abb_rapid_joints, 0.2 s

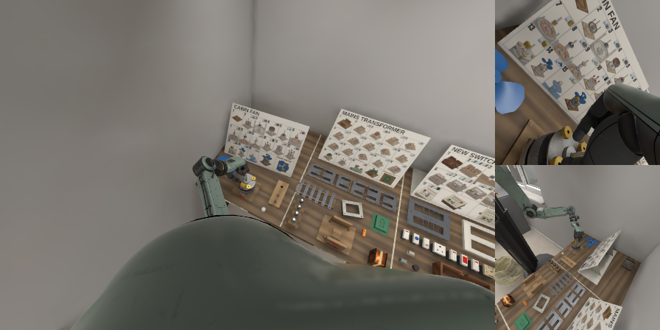R joints -2 12 80 -46 -82 49, 580 -138 126, -23 -30 -93, 63 -77 9, 15, tips 21 31 149, 20 78 150, 8 53 79, -14 50 71. Torso joints 834. Base. Head -17 57. Camera 95 -21 1001, 52 -16 -84, -30 -95 0
MoveAbsJ [-1.7,11.9,80.3,-45.7,-81.8,48.7], vmax, fine, tool0;
g_MoveTo 15.4;
Set_thumb [20.7,31.0,148.7];
Set_index [20.4,78.5,149.8];
Set_middle [8.2,52.7,79.3];
Set_ring [-13.6,49.5,71.5];
Set_torso [834.2];
Set_base [0.0,0.0,0.0];
Set_head [-17.3,57.3];

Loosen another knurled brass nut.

MoveAbsJ [-5.6,15.7,73.0,-50.9,-91.3,58.9], vmax, fine, tool0;
g_MoveTo 12.9;
Set_thumb [20.2,32.5,148.8];
Set_index [20.3,79.3,150.4];
Set_middle [8.2,52.7,86.3];
Set_ring [-13.6,48.5,78.5];
